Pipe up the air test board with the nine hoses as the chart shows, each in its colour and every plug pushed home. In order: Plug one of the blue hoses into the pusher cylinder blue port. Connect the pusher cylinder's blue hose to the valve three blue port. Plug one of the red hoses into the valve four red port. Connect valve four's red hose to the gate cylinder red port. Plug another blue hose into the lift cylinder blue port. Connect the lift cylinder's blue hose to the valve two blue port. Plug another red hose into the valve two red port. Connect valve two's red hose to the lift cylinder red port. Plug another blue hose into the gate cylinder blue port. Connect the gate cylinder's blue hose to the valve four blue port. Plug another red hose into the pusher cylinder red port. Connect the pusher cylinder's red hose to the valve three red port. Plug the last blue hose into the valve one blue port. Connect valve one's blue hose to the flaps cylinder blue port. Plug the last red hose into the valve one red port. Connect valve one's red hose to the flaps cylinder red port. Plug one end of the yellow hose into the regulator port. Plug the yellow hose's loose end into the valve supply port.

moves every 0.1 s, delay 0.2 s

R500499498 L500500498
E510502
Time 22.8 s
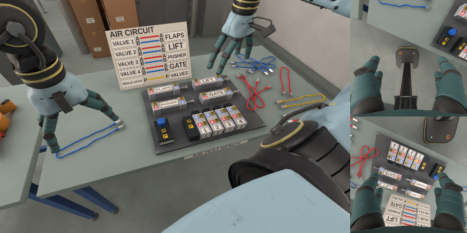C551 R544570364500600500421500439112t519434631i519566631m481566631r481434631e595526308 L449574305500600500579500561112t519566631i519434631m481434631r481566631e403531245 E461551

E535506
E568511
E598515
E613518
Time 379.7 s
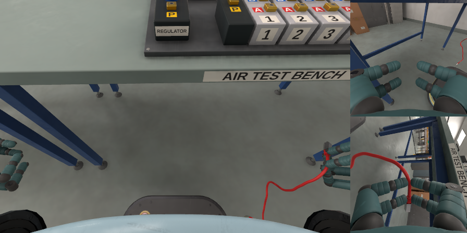C558 R584592282421526556484404522002t519492608i519511608m481511608r481490607e582596192 L410595288567534566570500429026t519521609i519479609m481479609r481521609e415591190 E500557

R500474501e501474501 L500474500e500474500
R500475501e500474500 L500475500e500474500
R500474500e501474500 L500474501e500474500
R500474500e500475500 L500474501e500475500
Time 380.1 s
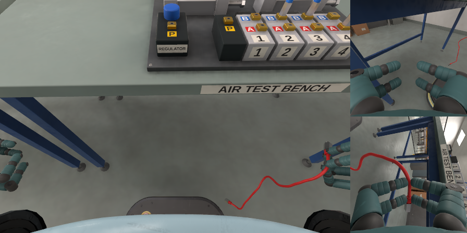C558 R584592282421526556484404522002t519492608i519511608m481511608r481490607e582596192 L410594288567534566570500429026t519521609i519479609m481479609r481521609e415591189 E500557

R500474500e500475500 L500474500e500475500
R500475500e500475501 L500475500e501475500
R500475500e500474500 L500475500e501474500
R500475500e500474500 L500475501e500474500
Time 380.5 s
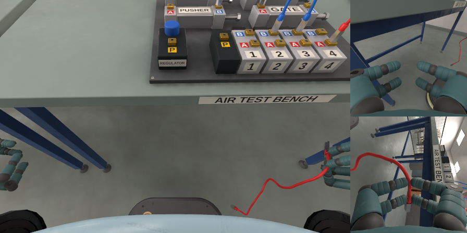C558 R584592282421526556484404522002t519492608i519511608m481511608r481490607e582596192 L410594288567534566570500429026t519521609i519479609m481479609r481521609e415591190 E500557

R500475501e500474500 L500475501e500474500
R500474501e501474500 L500474500e500474500
R500474501e501474500 L500474500e500474500
R500474500e500475500 L500474500e500474500
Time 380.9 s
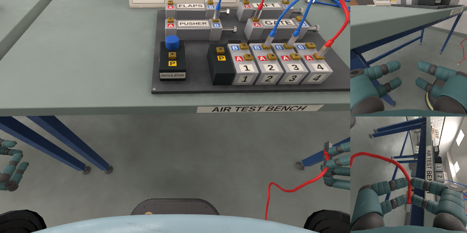C558 R584592282421526556484404522002t519492608i519510608m481511608r481490607e582596192 L410595288567534566570500429026t519521609i519479609m481479609r481521609e415591190 E500557

R500475500e500475500 L500475500e500475500
R500476500e500475500 L500476500e500475500
R500476500e500475500 L500476500e501475500
R500475500e500475501 L500475501e500475500
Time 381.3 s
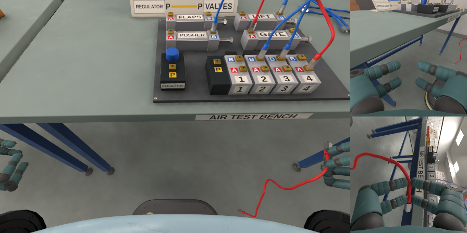C558 R584592282421526556484404522002t519492608i519510608m481511608r481490607e582596192 L410594288567534566570500429026t519521609i519479609m481479609r481521609e415591189 E500557

R500475500e500475501 L500475501e500475500
R500474501e501475500 L500475501e500475500
R500474501e501475500 L500475500e500475500
R500476500e500475500 L500476500e501475500
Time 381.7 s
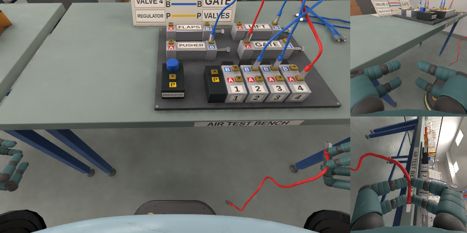C558 R584592281421526556484404522002t519492608i519510608m481511608r481490607e582596192 L410595288567534566571500429026t519521609i519479609m481479609r481521609e415591189 E500557

R500475500e500475500 L500475500e500475500
R500475500e500475500 L500475500e500475500
R500475501e500475500 L500476501e500475500
R500475500e500474500 L500475501e500475500
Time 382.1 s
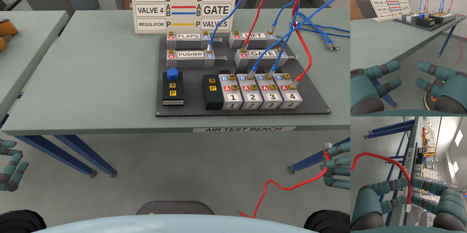C558 R584592282421526556484404522002t519492608i519510608m481511608r481490607e582596192 L410595288567534566570500429026t519521609i519479609m481479609r481521609e415591189 E500557

R500474500e500474500 L500474501e500475500
R500474500e500475500 L500474500e500475500
R500475501e501475501 L500475500e500475500
R500476501e500475501 L500476500e501475500
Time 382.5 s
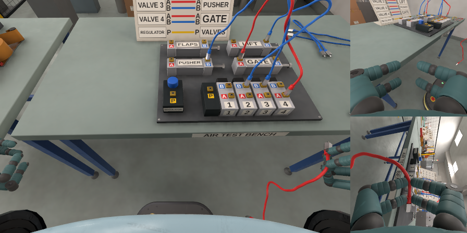C558 R584592281421526556484404522002t519492608i519510608m481511608r481490607e582596192 L410595288567534566571500429026t519521609i519479609m481479609r481521609e415591190 E500557

R500478501e499474500 L500477500e501474500
R500480500e498474500 L500480500e502475500
R500484500e499479500 L500484501e501480500
R500488500e500486500 L500489501e501486500
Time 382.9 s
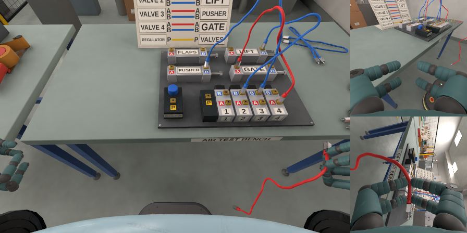C558 R584593282421526556484404522002t519492608i519510608m481511608r481490607e582596192 L410595288567534566570500429026t519521609i519479609m481479609r481521609e415591189 E500557

R500493500e500492500 L500493501e500492500
hold
hold
L500499500
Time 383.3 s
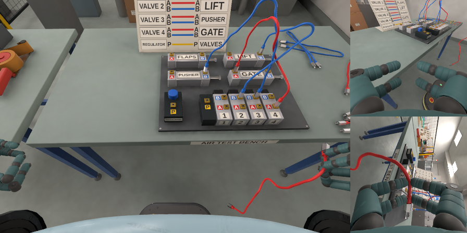C558 R584594281421526556484404522002t519492608i519510608m481511608r481490607e582595192 L410597288567534566571500429026t519521609i519479609m481479609r481521609e416590190 E500557

hold
hold
hold
R500498501
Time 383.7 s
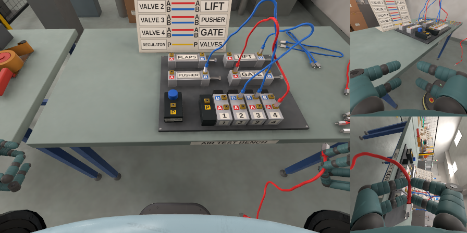C558 R584594281421526556484404522002t519492608i519510608m481511608r481490607e582595192 L410596288567534566570500429026t519521609i519479609m481479609r481521609e416590190 E500557

R500495501e501496501 L500496500e500496500
R500489501e501490500 L500489500e500489500
R500481500e501482500 L500481501e500482500
R500474500e501477500 L500474501e499477500
